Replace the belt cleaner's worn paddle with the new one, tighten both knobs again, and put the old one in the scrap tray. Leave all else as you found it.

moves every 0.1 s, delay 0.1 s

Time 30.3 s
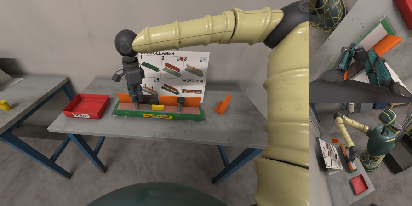C542 R476586357501600501442500581038e596517347

R498498499499453500500
R498498499499452500500
R498498498499452500500
R499498498499452500500
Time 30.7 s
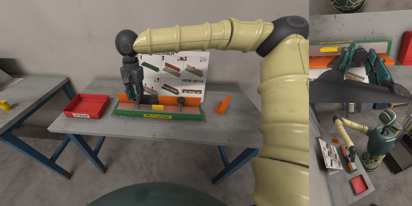C542 R476586357500600501403500524038e597525350

R499498498499453500500
R500498498499453499500e499520508
R500498498500453499500
R500498498500453499500
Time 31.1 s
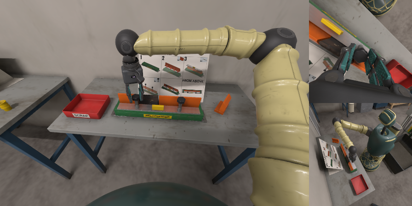C542 R477585357500600501411500455038e597533353

R500498498500455499500
R500498499500472499500
hold
hold
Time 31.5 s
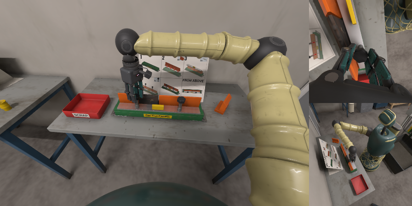C542 R477585357499600501443500418038e597537355

hold
R500498499500500499519
hold
R500499499
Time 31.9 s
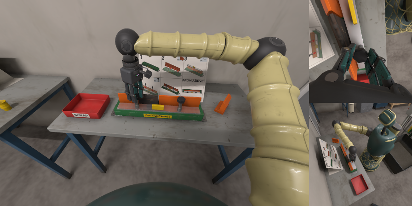C542 R477585357500600501444500417055e597537355

hold
R500501500500503500500
R500502500500509500500
R500502499500521500500
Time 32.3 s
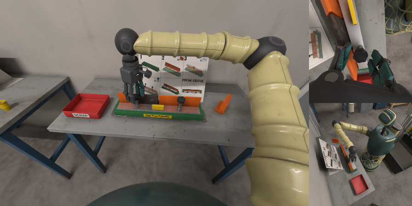C542 R477585357500600501443501418057e597536355

R499501500500537500500
R500499500500549500500e501485495
R500499500500552500500
R500500500500553500500
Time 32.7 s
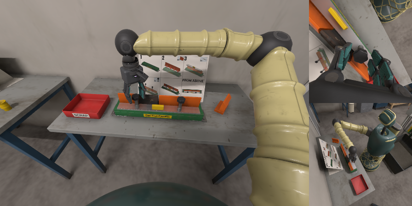C542 R477586357500600500406501465057e597530353

R500500499500552500500
R500499499500552501500
R500499499500553501500
R500499500500552500500e498481491
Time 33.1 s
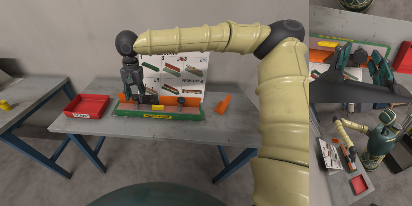C542 R476586357500600500405500533057e597524350

R499499499500552500500
R499499500500552500500
R500499499500553500500
R500500499500553500500
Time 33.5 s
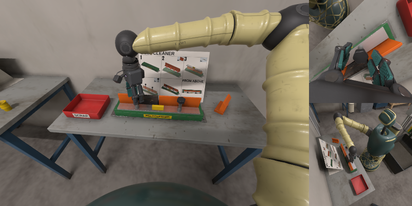C542 R476586357500600500456500590057e595514345

R500500500500552500500
R500499500500552500500
R500498500500552500500e494478485
R500499500501553500500
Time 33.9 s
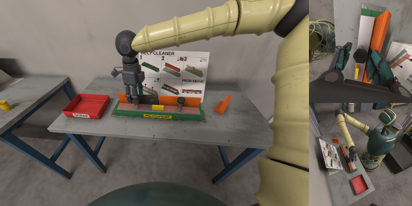C542 R477586357500600499533501594057e593504339

R500499500501552500500
R499499499500552500500
R499500499500552500500
R499500500500552500500
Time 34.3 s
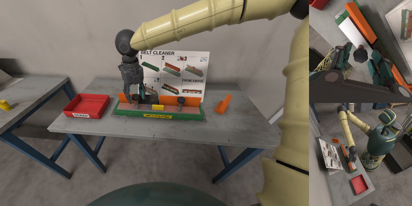C542 R477585357500600500591500542057e589493332

R500499500500552500500
R500499500500552500500
R499500500501552500500
R499500500501552500500
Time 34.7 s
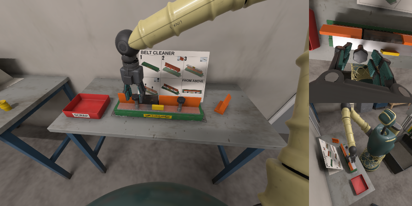C542 R477586357500600500590500457057e579478319

R500499500500553500500
R500498500500541500500
R500499500500520500500
hold
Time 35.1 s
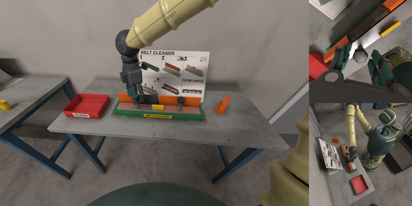C542 R477585357499600500547500412057e572470311

hold
R500500500500499500460
R499500499500499500460
R500500500500500500460
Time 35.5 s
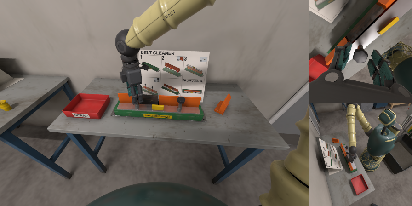C542 R477586357499600500544500410054e571470310

R500500499500500500490
R500500499500500499490
R500500499500500499490
hold
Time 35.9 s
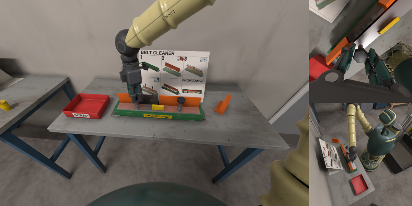C542 R477585357500600500544501410038e571470310

hold
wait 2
R500499499500492500500e513510513
R500498500500482500500e524520524
R501498500499469500500
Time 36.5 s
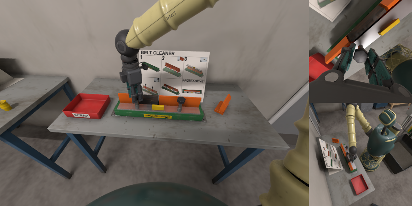C542 R477586357500600501551501414037e573471312

R501498500499459500500
R500498500499454500500
R500497500499453500500
R500498500499453500500
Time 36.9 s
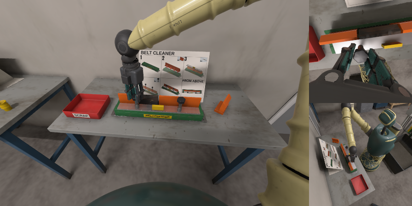C542 R477586357500600501591500458037e582482323

R500498500499452500500
R500498500500453500500
R499498500500453500500
R499498501500453500500
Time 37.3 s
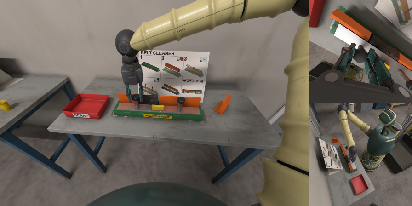C542 R477586357500600500596500528037e589493331

R499499501500453500500
R499499501500453500500
R499499500500453500500
R499499500500453500500e506524515
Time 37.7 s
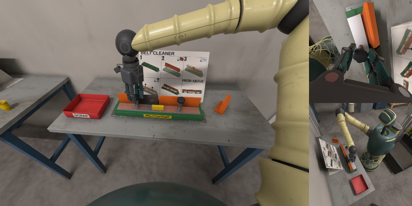C542 R477586358500600500555500584037e593503338

R498499500500455500500
R498498500500465500500e501509505
R498497500500474500500
R498497499500469500500
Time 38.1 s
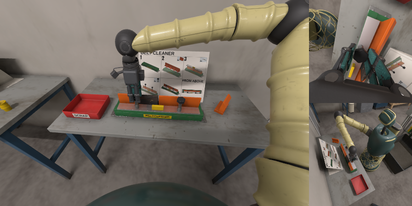C542 R477585358500600500499500600037e595511343

R498497499500459500500
R498497499500454501500
R498497499500453501500
R498497499500453501500
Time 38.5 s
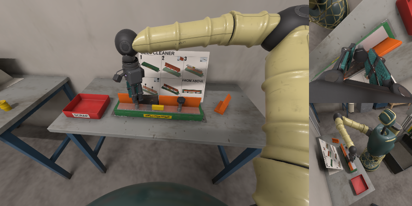C542 R476585357501600500442500581037e596517346

R498497499499453501500
R499497498499453501500
R499497498499452500500
R498497498500453500500
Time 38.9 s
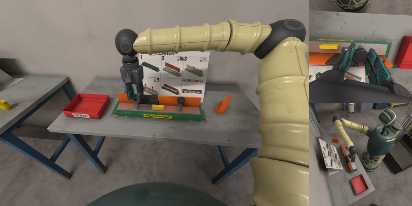C542 R476585357501600501403500524037e597524350

R498498498499453500500e499519509
R499497498499453500500
R499497498499453500500
R499498498500453500500
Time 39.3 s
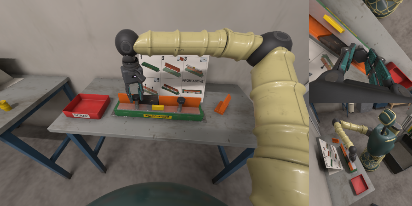C542 R476585357500600501411500455037e597532353

R500498498500456500500
R500498499500472500500e499511504
hold
hold
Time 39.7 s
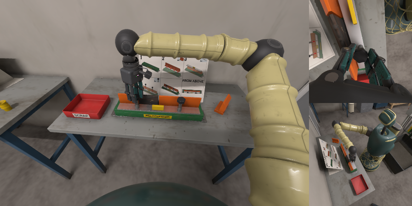C542 R477585357500600501444500417037e597538356

hold
R500498499500500500520
hold
hold
hold
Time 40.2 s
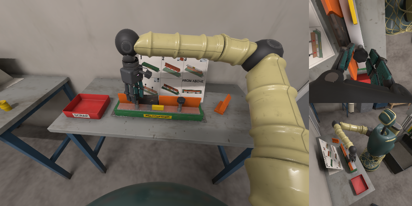C542 R477585357500600501444500417057e597539356

R499501499499503500500
R499502499500509500500
R499502499500521499500
R500501500500538500500
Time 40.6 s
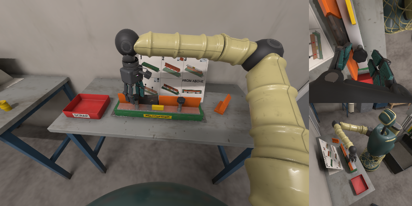C542 R476586357500600501436500423058e596537355

R500500500500549500500
R501499500500552500500e501484493
R500499500500552500500
R500499501500552500500
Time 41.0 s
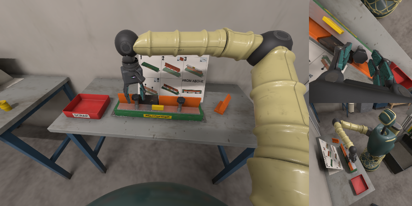C542 R476586357500600500401500484058e597529352

R500499500500552500500
R499499500500552500500
R499499500500552500500e499481491
R500499500500552500500
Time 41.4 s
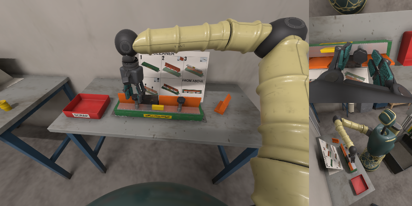C542 R476585357501600500419501559058e596520348

R500500500500552500500
R500499499501553500500
R500499499501553500500
R500499500500552501500e497479488
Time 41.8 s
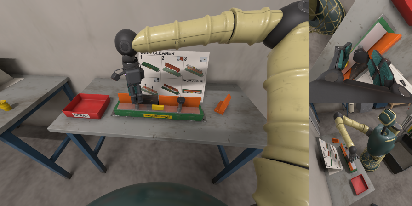C542 R476585358501600500475500597058e595513344

R500500500500552501500
R500500500500552500500
R500499500500552500500
R500499500500553500500
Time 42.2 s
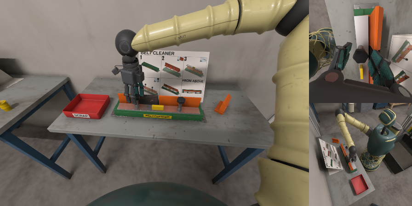C542 R477586358500600500551500586058e593503339

R500499500500552500500
R500499500500552500500
R500499499500553500500
R500500499500552500500e485475480
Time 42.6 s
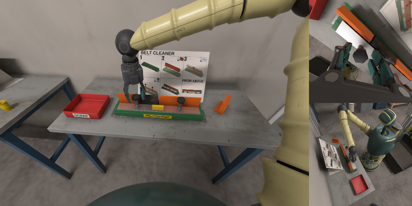C542 R477585358500600500597501524058e588491331

R500500500500552500500
R500500500500552500500
R500499500500552499500
R499499499500552499500
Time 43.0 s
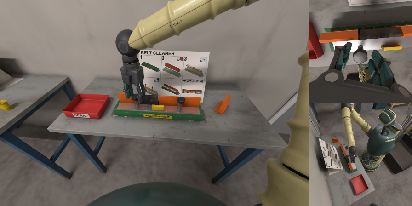C542 R477586357499600500580500440058e578477318

R499499499500541500500
R500499500501519500500
hold
R500500500500500500500
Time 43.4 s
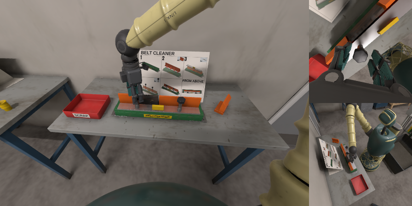C542 R477585357500600500544500410058e573471312

R499500499500500500460
R500500499500500500460
R500500500500500500460
R500500500500500500461
